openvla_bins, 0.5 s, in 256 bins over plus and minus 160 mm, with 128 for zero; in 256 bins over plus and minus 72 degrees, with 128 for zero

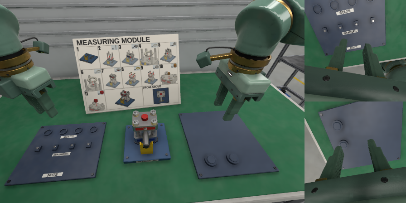R 189 19 371, -1 74 67, -9 -67 74, 45. L -277 22 365, 1 74 67, 94 22 -26, 30. Base. Camera 435, 0 -75 -67

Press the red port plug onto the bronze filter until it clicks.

160 130 125 128 128 128 103 128 128 128 128 128 128 69 128 128 128
